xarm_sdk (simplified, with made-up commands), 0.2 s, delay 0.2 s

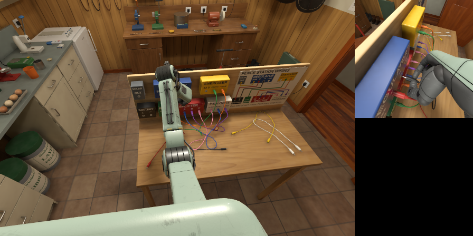R 121 741 259, -26 40 -88, 95 -5 -31, 0, tips 23 41 129, 25 67 131, 8 53 78, -13 51 69. Base. Head 83 48. Camera 39 79 847, 8 66 -74, 99 -12 0
arm.set_servo_cartesian([120.6, 740.9, 258.6, -160.8, -21.7, 79.5])
arm.set_gripper_position(0)
arm.move_thumb(22.8, 41.3, 128.7)
arm.move_index(24.5, 66.6, 131.2)
arm.move_middle(8.3, 53.0, 78.0)
arm.move_ring(-13.5, 50.6, 69.4)
base.move(0.0, 0.0, 0.0)
head.move(83.2, 48.0)

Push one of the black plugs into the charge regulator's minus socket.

arm.set_servo_cartesian([120.7, 741.1, 258.5, -160.7, -21.8, 79.5])
arm.move_thumb(23.7, 45.5, 126.7)
arm.move_index(24.9, 62.6, 129.2)
arm.move_middle(8.3, 53.2, 77.7)
arm.move_ring(-13.5, 50.7, 69.4)
